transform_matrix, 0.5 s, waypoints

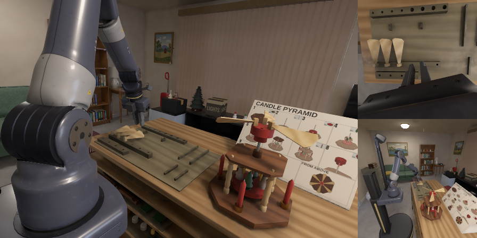R 452 209 1024, 28 7 -96, 26 -97 0, 16. Base. Camera -52 -377 1287, 77 57 -30, 61 -79 7
matrix: 0.924 0.261 0.280 0.452 0.250 -0.965 0.074 0.209 0.290 0.001 -0.957 1.024; gripper: 0.016
base: 0.000 0.000 0.000

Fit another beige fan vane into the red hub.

matrix: 0.946 0.008 0.324 0.446 0.008 -1.000 0.000 0.296 0.324 0.002 -0.946 0.970
